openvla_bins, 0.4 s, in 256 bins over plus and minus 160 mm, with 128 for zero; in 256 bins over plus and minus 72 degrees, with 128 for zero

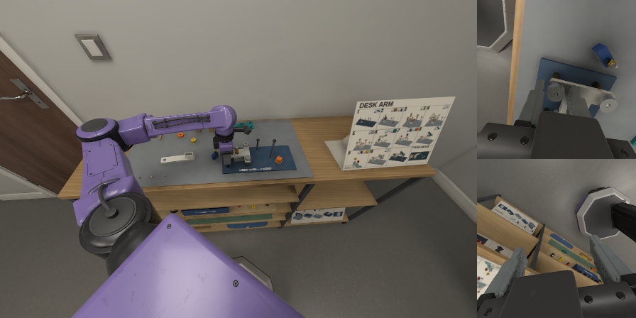R 468 178 259, 0 62 78, -64 60 -48, 94. L -50 -5 683, 0 62 78, -14 -78 62, 35. Base. Head 34 52. Camera 615, 0 -62 -78

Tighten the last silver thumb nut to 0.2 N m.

128 128 128 128 128 128 255 128 128 128 128 115 111 106 128 128 128 128 128
